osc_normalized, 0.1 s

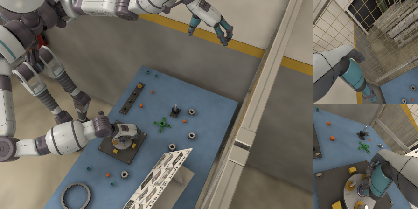R 726 -99 30, 0 1 -100, 69 72 1, 10, tips 24 36 133, 26 77 135, 9 56 79. L 952 189 668, 7 17 -98, -98 -15 -10, 119, tips 21 14 152, 30 -130 154, 6 -130 154. Camera 1253 -597 1458, -31 45 -84, 83 56 -1

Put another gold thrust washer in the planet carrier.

[0.000, 0.000, -0.005, 0.000, 0.000, 0.000, 1.00, 0.000, 0.000, 0.000, 0.000, 0.000, 0.000, 0.000, 0.000, 0.000, 0.000, 0.000, 0.000, 0.000, 0.000, 0.000, -1.00, 0.000, 0.000, 0.000, 0.000, 0.000, 0.000, 0.000, 0.000, 0.000]
